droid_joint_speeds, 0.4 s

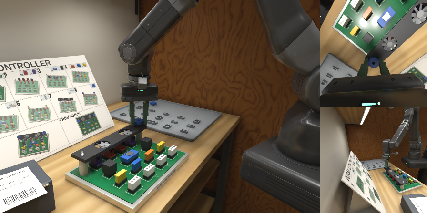R joints -38 44 93 0 43 -119, 472 244 89, 0 0 -100, 40 92 0, 29. Torso joints 486. Base. Camera -105 638 375, 73 -61 -32, -63 -78 4

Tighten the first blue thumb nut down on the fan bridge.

[0.00, 0.00, 0.01, -0.01, -0.01, 1.96, 1.00, 0.000, 0.000, 0.000, 0.000]
